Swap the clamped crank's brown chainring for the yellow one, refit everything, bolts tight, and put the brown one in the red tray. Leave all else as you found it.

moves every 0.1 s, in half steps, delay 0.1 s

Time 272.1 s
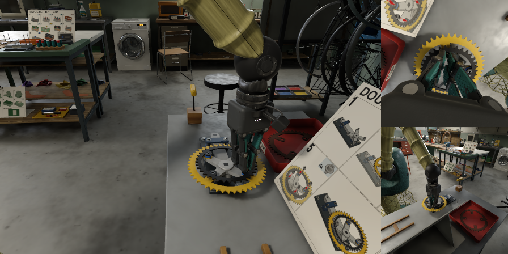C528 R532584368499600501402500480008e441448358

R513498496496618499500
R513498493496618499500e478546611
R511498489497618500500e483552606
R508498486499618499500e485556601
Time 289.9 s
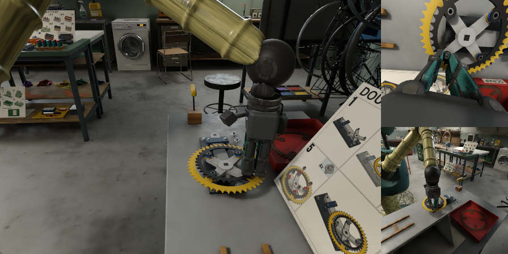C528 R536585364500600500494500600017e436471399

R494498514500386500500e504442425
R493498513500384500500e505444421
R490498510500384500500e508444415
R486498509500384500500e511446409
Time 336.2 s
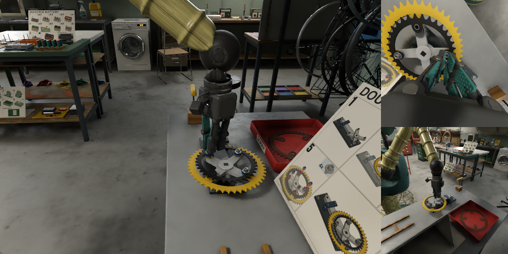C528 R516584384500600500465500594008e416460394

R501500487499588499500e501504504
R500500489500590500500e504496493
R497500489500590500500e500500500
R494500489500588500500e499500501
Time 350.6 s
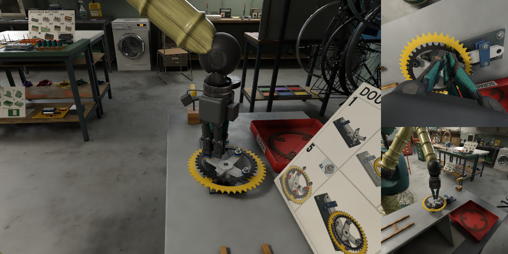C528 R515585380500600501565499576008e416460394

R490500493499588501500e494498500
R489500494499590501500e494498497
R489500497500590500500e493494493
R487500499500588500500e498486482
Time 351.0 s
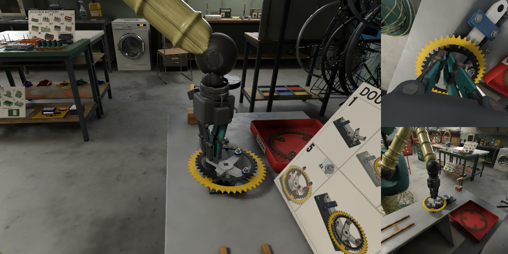C528 R513585379500600500598499519008e414459393

R487500502500588500500e497486480
R489500503501588501500e494492489
R489500506501588501500e496496496
R489500506500586503500e494496497
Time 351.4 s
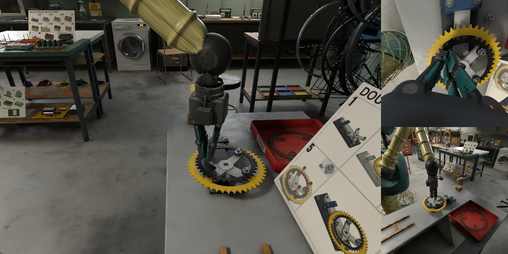C528 R510585379501600500589500454008e413457391

R492500509501586501500e498492487
R492500509500586500500e498490484
R493500510500584500500e497496494
R496500510501574501500e497500500
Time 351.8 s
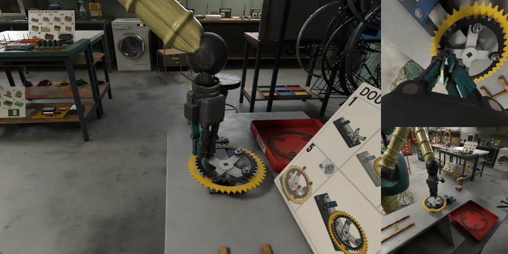C528 R509585381500600500542499409008e411456389

R497500509501558501500e500498497
R499500504501532501500e501496496
hold
hold
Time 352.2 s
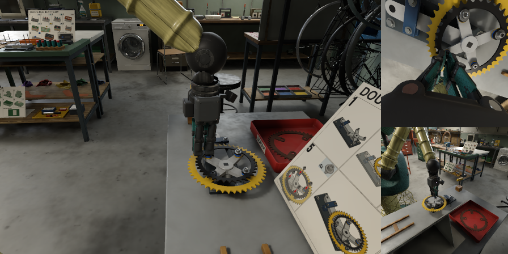C528 R508585382500600500516500401008e411456389

R501500496500466500509
R503500491500428500500
R504502487500404500500e542454409
R507500487500390500500
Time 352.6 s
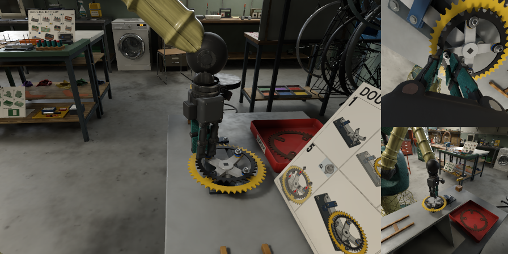C528 R509585380500600499558500419017e417450378

R511498491501384501500
R513498496501384501500
R514500497500384500500e558476392
R513500498501384499500e561484392
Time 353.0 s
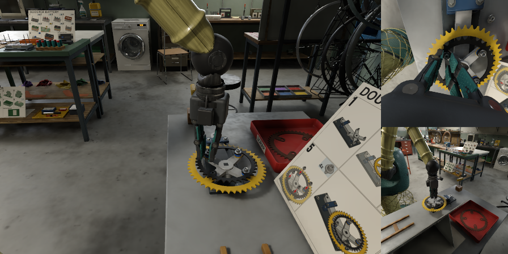C528 R512585379500600499600500493017e429443355

R514498503501384499500e561492398
R513498507500384500500e563500402
R511500511500386500500e563508405
R509500511500386500500e563514408
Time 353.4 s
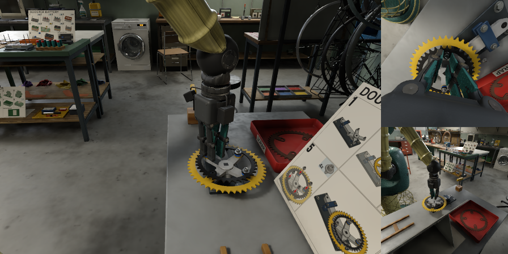C528 R514585380500600500576500565017e439442338

R504498513500384500500e564520409
R503498514500384500500e566526413
R502500516500388500500e564532417
R499502516500390500500e550530437
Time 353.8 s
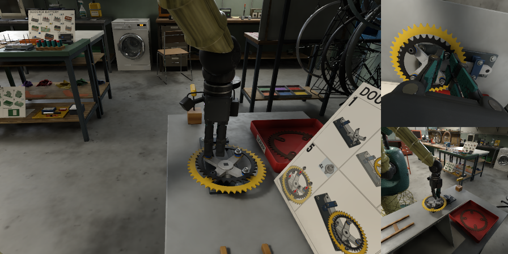C528 R516585383500600500487500599017e457448314

R493500513500392500500e528518469
R490498513500394500500e513506490
R487498510500394500500e506502497
R487500507500394500500e500500500
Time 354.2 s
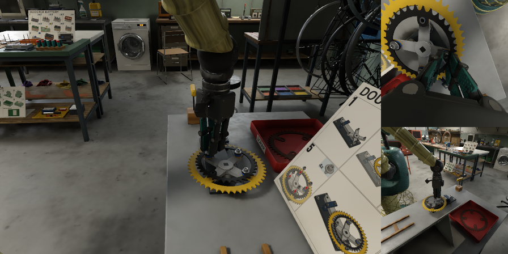C528 R514585385500600500419500558017e461451309

R487502504500398500500e494498506
R487500504500402500500e489494509
R487498502500402500500e486490511
R487498499500404500500e482488513
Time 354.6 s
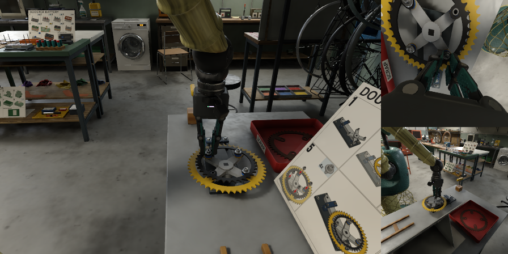C528 R512585386500600500400500495017e460450310

R487500496500406500500e479488516
R489500494500408500500e478488517
R491498492500410500500e478488517
R493498490500412500500e479488516
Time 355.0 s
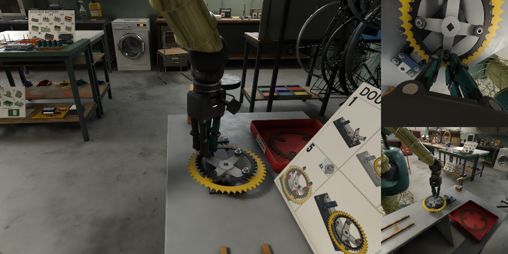C528 R509585384500600500433500425017e454447314

R494500492500422500500e480490514
R494500494500436500500e483492514
R496500496500462500500e490496507
hold
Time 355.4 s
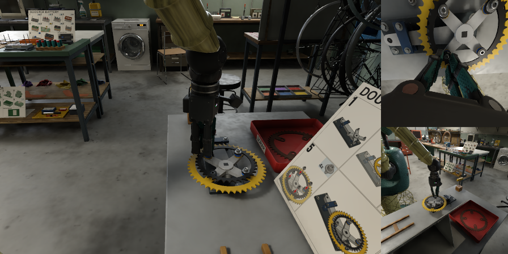C528 R508585383500600500474500403017e451445317

hold
hold
R501498504500534500491
R503498508500572500500
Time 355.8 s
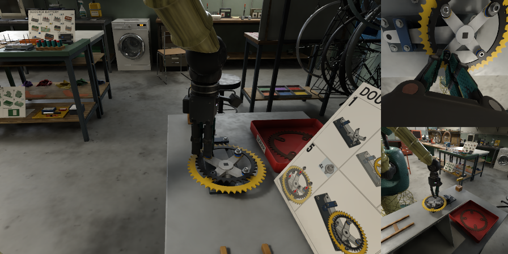C528 R509585383500600500465500406017e449444319

R504498513500596500500
R506498511499610501500e446490604
R510500510500614500497e444496611
R513500507499616499500
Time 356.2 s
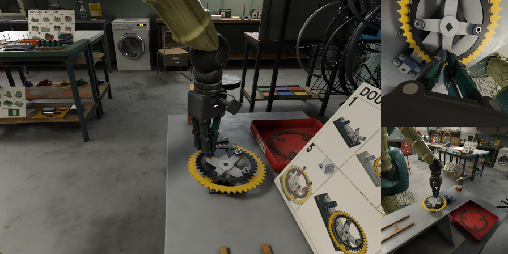C528 R510585385499600501409500459008e439442339

R514500503499616499500
R513500498499616499500
R514500494499616499500e451522607
R513500493499616499500e454530609
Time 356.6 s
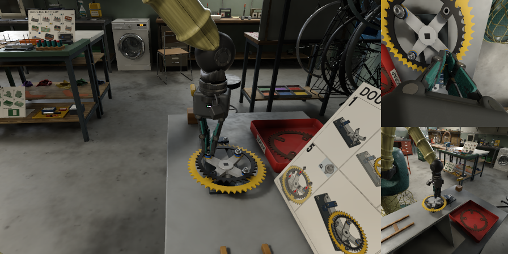C528 R514585385499600501411499545008e429445361

R510500490497616500500e456534605
R507500487497616500500e458540602
R504500487496614499500e458544599
R501500487496612499500e461548597
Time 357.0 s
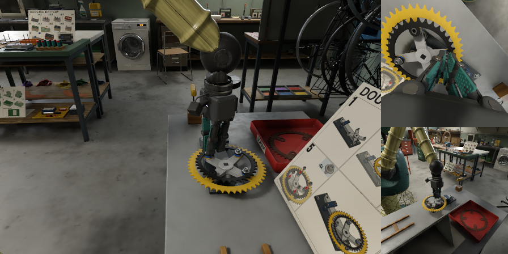C528 R516585383499600501478499598008e421453382

R498500487499604499500e465550587
R496500487499594499500e475538562
R493500490497590500500e488518527
R491500492497590500500e493504507
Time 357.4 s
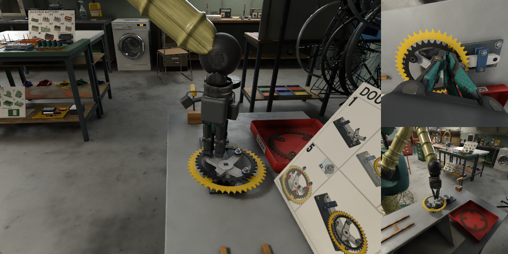C528 R515585380500600501551499586008e416460394

R491500492499588501500e493500501
R490500493499588501500e496496496
R490500496499588501500e496492490
R489500497500588500500e496492490
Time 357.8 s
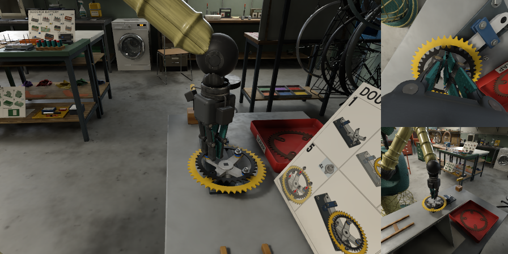C528 R513585379500600500594500535008e415460393

R487500499500590500500e494492492
R487500502500590500500e497486480
R489500503501588501500e498486479
R489500506501586501500e497492489
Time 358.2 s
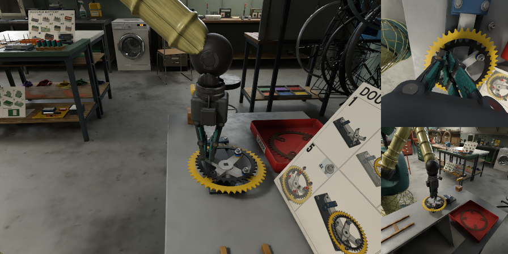C528 R511585379501600500595499468008e413457391

R490500507500586500500e494494494
R492500509500586500500e496496496
R493500510501584501500e500492489
R493500510501582501500e500492489
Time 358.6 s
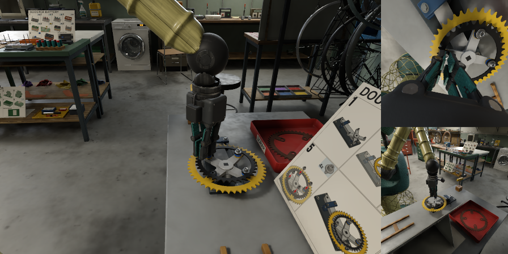C528 R509585380500600499556499417008e412456390

R496500510501574501500e499496493
R497500509500558500500e500496494
R499500504500532500500e501496493
hold
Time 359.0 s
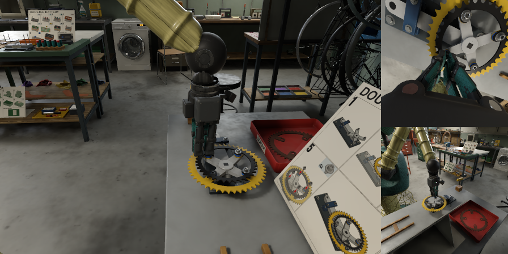C528 R508585382500600499516499401008e412456389

hold
hold
R499500501501500499514
R500496500
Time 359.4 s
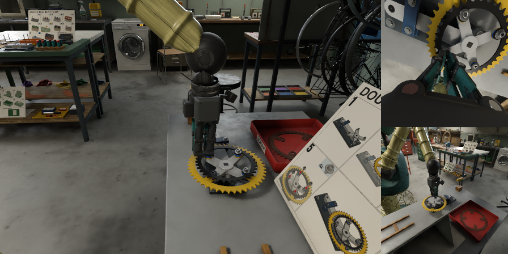C528 R508585382500600500516500401009e411456389

R500486500
R500476500501492501500e497484477
R506474500500460500500e515468448
R518480498500424500500e535460425
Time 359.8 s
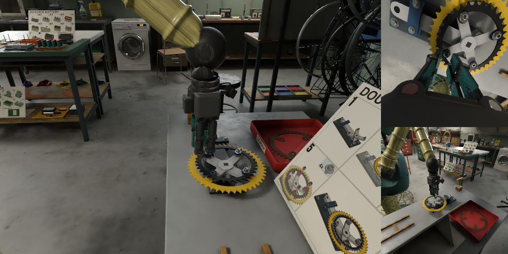C528 R509581382500600500529500404022e412452383

R533490504500404500500e556466415
R541498512500396500500e570472415
R545500517500392500500e578480414
R547498518500392500500e581488414
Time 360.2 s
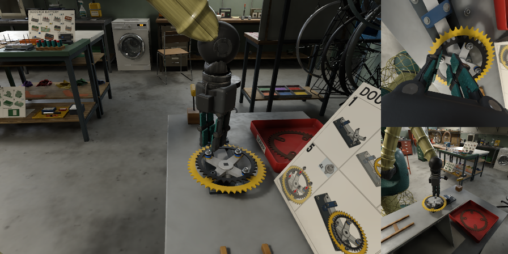C528 R517580384500600500588500452022e426446365

R548500519500392500500
R548498522501392499500
R547498526501392499500
R547498529500392500500e586516424
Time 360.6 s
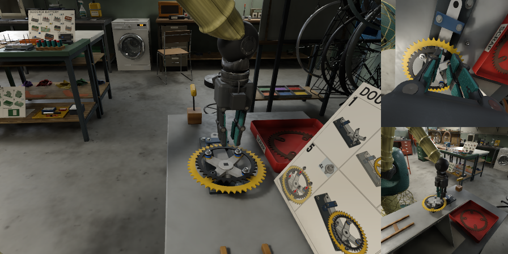C528 R528580389500600500595500532022e444446348

R547500532500394500500e587524426
R546502534501394499500e586530433
R541506535501392499500e584538440
R537514536500396500500e584544451
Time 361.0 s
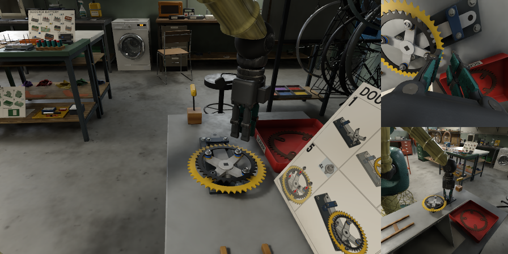C528 R538580396500600500541500591022e463453333

R530544532500414500500
R521570524500438500500
R510570513501468499500
R500552503
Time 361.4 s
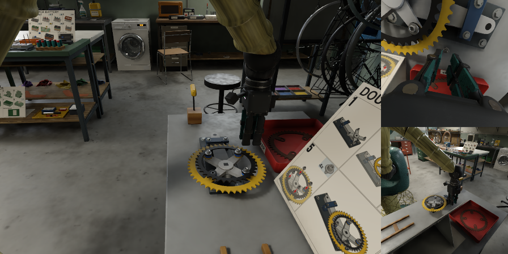C528 R543592401500600500494500600022e477463331

R494526497
hold
R499500501500500500500
hold
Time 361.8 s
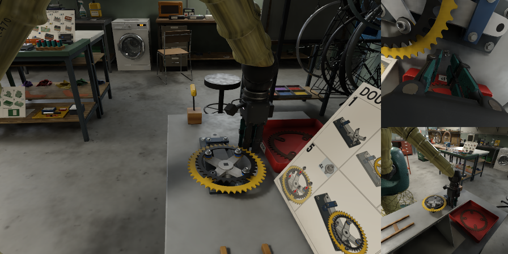C528 R543596401500600500494500600022e478464332

hold
R497508500
R497518500
R500514500
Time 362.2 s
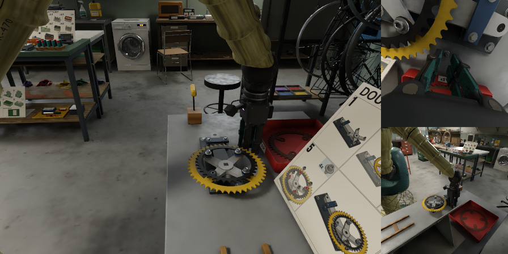C528 R543598401500600500494500600022e479464333

R500504500
hold
hold
R499500501500500500485
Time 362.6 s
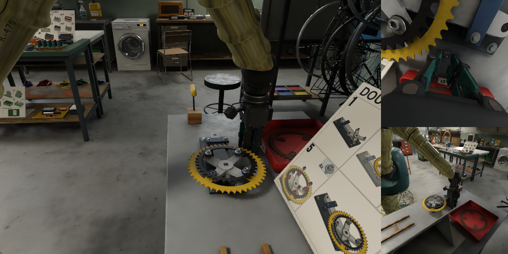C528 R543598401500600500494500600022e479465333

hold
hold
hold
R500494500
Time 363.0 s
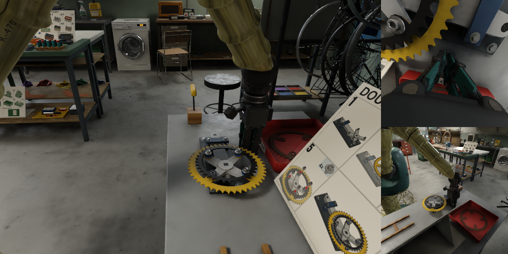C528 R543599401500600500494500600008e479465333

R500474500e496494484
R499448499
R496418496500492500500
R491404494500478500500
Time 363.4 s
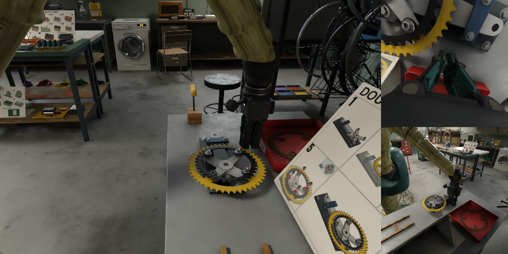C528 R543588401500600500491500600008e476461328

R480426483500444500500e492490425
R470462471499412501500e515510399
R464488465499398501500e526524394
R460498466500398500500
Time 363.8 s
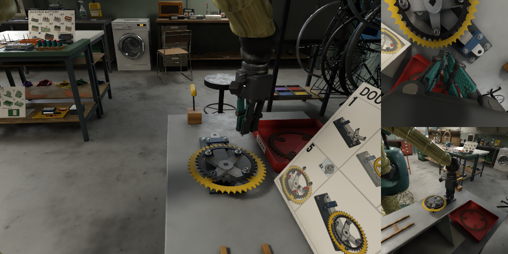C528 R537578395500600500438500579008e477462309

R463500472500414500500
R470498476500432500500
R474500478499440501500e493496473
R474500478499442501500e447450529
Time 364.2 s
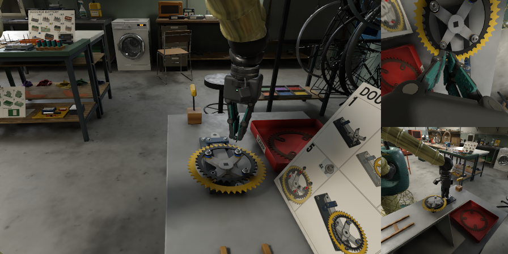C528 R530578389500600501405500533008e478465296

R472498478500442500500e416426566
R469496478499440499500e412432570
R470494476499440499500e423446562
R473498471500436500500e427454557
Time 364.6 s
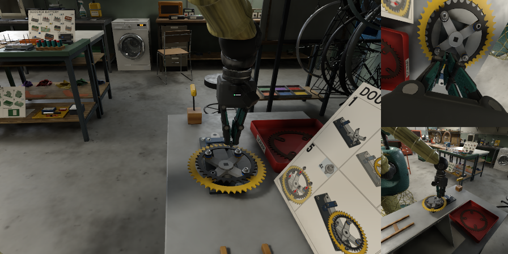C528 R524577384500600500401500488008e460450309

R476502465500432500500e427458554
R471500466500430500500e430466552
R467496468499430501500e433472549
R469498464499430501500e437476544
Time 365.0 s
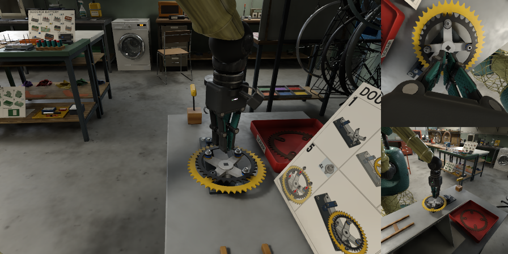C528 R518577377500600500420500440008e445443320

R473500462500430500500e440478542
R473500462500428500500e445482539
R471498461499428499500e448486536
R476502462499430499500e456490530
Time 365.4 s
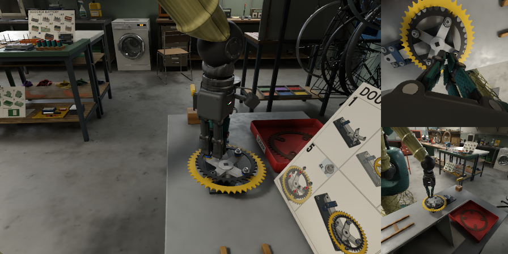C528 R512578368500600500462500408008e433439328

R481518468500444500500e486496511
R487530479499462501500e513502496
R496522490499480501500e514504494
R499508499
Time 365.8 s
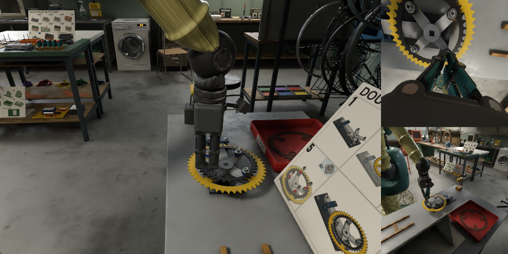C528 R510582363500600500492500400008e432439328

hold
hold
hold
R499502499
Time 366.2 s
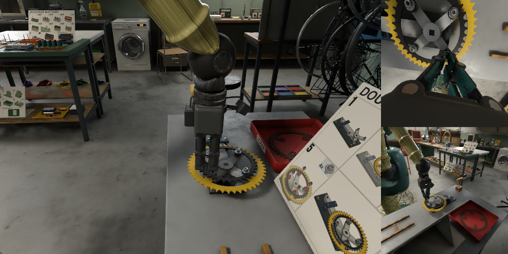C528 R510582363500600500492500400008e432439329

hold
R497502500
R500504500
R500506500
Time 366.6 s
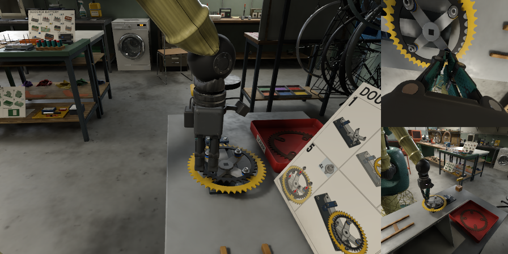C528 R509583363500600500492500400008e433439329

R500506500
R499506501
R497506500
R500500500
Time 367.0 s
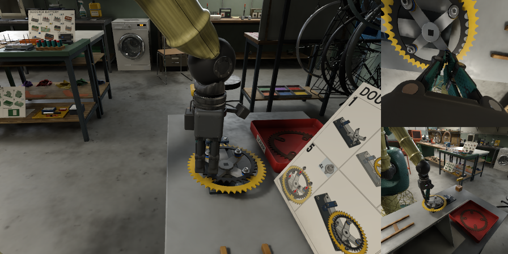C528 R509584363500600500492500400008e434439329

hold
hold
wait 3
R500498500500506500500
R499498504500534500500
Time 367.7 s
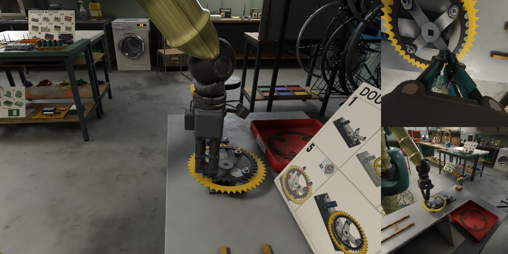C528 R509584363500600500491500400008e434439329

R500498508500568500500
R503498511499594499500e464506599
R507498513499610499500e460514621
R509498511499616499500e463524623
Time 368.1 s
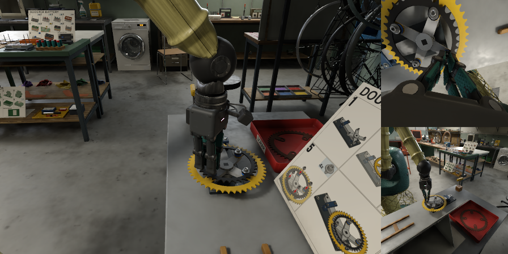C528 R510584365500600500432500427008e428441348

R511498508499616499500e467532622
R514498506499616499500e471540620
R516498501499618499500e474546618
R516500498499618499500e478552613
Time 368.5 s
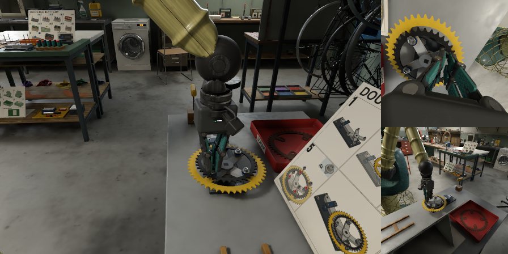C528 R513584366500600501400499507008e422448373

R514500494499616499500e483558609
R511500491497616500500e487562602
R511500489497616500500e491564595
R508500486497614500500e492566588
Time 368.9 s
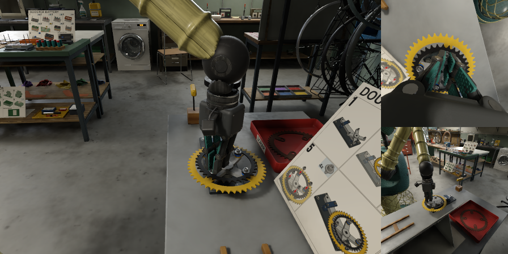C528 R516584365499600501443499582008e420461394

R504498484499612499500e495566579
R501498484499604499500e496544552
R498498487497594500500e499522524
R496498487497590500500e497520520
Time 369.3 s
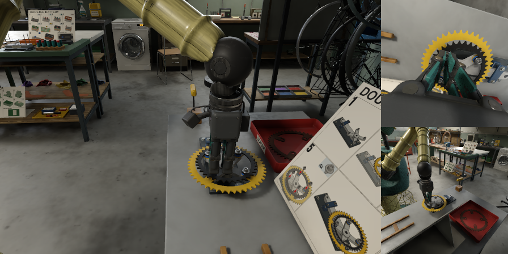C528 R517584362500600501518499598008e420470405

R494498489497590500500e496512513
R493498490499590501500e500498497
R490500490500588500500e500486486
R489500492500588500500e497480480
